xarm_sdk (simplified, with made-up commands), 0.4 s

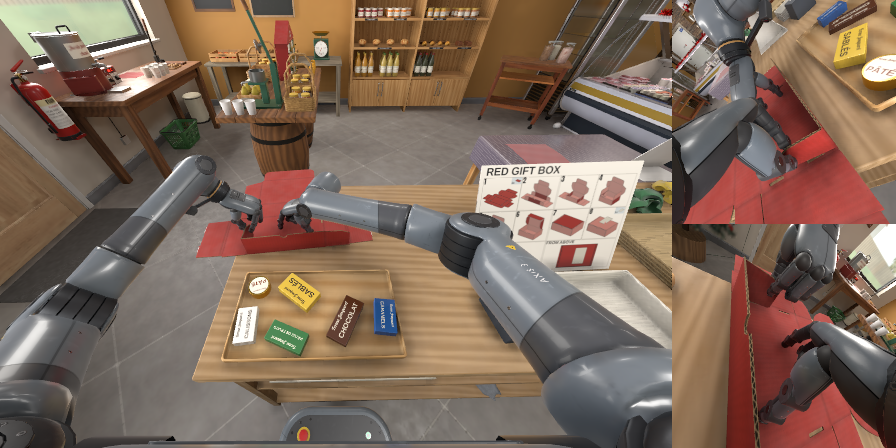R 633 131 835, 1 1 -100, 46 89 1, 68, tips 17 -12 121, 29 102 125, 6 44 75, -13 40 67. L 606 255 869, 0 0 -100, -13 99 0, 2, tips 16 -23 123, 23 -38 120, 6 -45 63, -14 -43 56. Base. Head 0 46. Camera 128 -1 1379, 70 0 -72, 0 -100 0
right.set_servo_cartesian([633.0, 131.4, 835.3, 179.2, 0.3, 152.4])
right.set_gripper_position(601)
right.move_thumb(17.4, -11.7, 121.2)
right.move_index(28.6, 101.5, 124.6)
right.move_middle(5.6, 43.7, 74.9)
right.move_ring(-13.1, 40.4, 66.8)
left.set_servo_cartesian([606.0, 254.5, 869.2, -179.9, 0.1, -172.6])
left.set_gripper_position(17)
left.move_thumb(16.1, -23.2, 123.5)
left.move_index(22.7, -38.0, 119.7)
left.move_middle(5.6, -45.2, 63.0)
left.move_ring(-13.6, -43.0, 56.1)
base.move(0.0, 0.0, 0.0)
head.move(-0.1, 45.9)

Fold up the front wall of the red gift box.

right.set_servo_cartesian([632.2, 129.4, 822.9, 180.1, 0.3, 152.3])
right.set_gripper_position(470)
right.move_thumb(18.9, -8.4, 122.3)
right.move_index(27.9, 90.4, 126.9)
right.move_middle(5.6, 44.0, 75.1)
right.move_ring(-13.1, 40.4, 67.1)
left.set_servo_cartesian([608.1, 263.9, 878.4, -179.8, 0.0, -172.7])
left.set_gripper_position(77)
left.move_thumb(16.1, -17.9, 123.4)
left.move_index(22.8, -44.4, 121.3)
left.move_middle(5.6, -45.2, 64.0)
left.move_ring(-13.6, -43.0, 57.1)
